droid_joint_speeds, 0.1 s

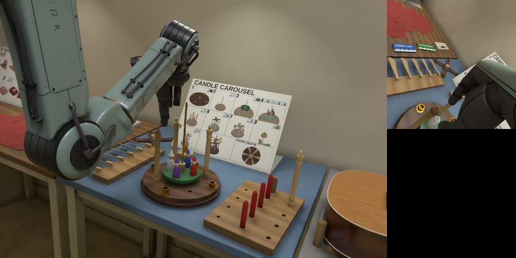R joints 5 0 124 25 -91 -34, 520 69 245, 5 3 -100, 79 60 6, 19, tips 20 29 149, 20 83 150, 8 52 85, -13 48 79. Torso joints 780. Base. Camera -221 -413 527, 84 43 -34, 48 -87 7

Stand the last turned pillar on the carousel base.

[0.64, 0.10, 0.03, 0.16, -0.20, -0.13, 0.83, 0.000, 0.000, 0.000, 0.000, 0.000, 0.000, 0.001, -0.001, 0.011, 0.000, 0.000, 0.000, 0.000, 0.000, 0.000, 0.00]
